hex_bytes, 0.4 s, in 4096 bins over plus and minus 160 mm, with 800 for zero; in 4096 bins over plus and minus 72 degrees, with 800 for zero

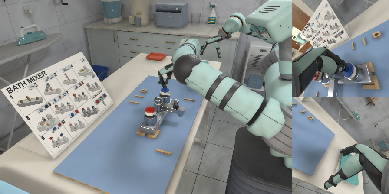R 343 398 1145, 0 100 0, -82 0 57, 81, tips 13 -10 103, 20 89 104, 6 90 105. L 76 454 895, -1 100 0, 99 1 11, 0, tips 14 -42 102, 21 -41 105, 5 -38 103. Base. Camera 587, -1 50 87, 100 3 0

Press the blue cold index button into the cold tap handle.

8008008008008008000008008008008008008008008008008117F6820800800800FFF80E7AD7D47F88127F97F98247E7800800800
